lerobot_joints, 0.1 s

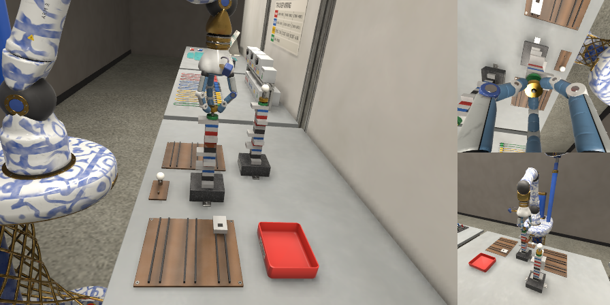R joints -2 14 8 96 -2 70 -153, 487 67 272, 0 0 -100, -96 28 0, 23, tips 0 -19 146, 18 9 145, -17 10 146. Torso joints 581. Base. Camera 441 -706 513, 12 89 -43, 99 -8 10
{"j1.pos": -1.7, "j2.pos": 13.6, "j3.pos": 8.4, "j4.pos": 96.4, "j5.pos": -2.0, "j6.pos": 69.9, "j7.pos": -153.1, "grip.pos": 16, "thumb_x.pos": 0.0, "thumb_y.pos": -19.3, "thumb_z.pos": 145.6, "index_x.pos": 17.7, "index_y.pos": 9.3, "index_z.pos": 145.4, "middle_x.pos": -17.1, "middle_y.pos": 9.5, "middle_z.pos": 145.7, "t1.pos": 580.8, "forward.pos": 0.0, "left.pos": 0.0, "turn_left.pos": 0.0}

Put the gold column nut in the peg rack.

{"j1.pos": -1.1, "j2.pos": 13.6, "j3.pos": 9.2, "j4.pos": 96.4, "j5.pos": -2.1, "j6.pos": 70.0, "j7.pos": -158.7, "grip.pos": 6, "thumb_x.pos": 0.0, "thumb_y.pos": -5.7, "thumb_z.pos": 139.4, "index_x.pos": 0.3, "index_y.pos": -0.4, "index_z.pos": 135.3, "middle_x.pos": 2.3, "middle_y.pos": 0.0, "middle_z.pos": 134.7, "t1.pos": 580.8, "forward.pos": 0.2, "left.pos": -0.1, "turn_left.pos": 0.0}
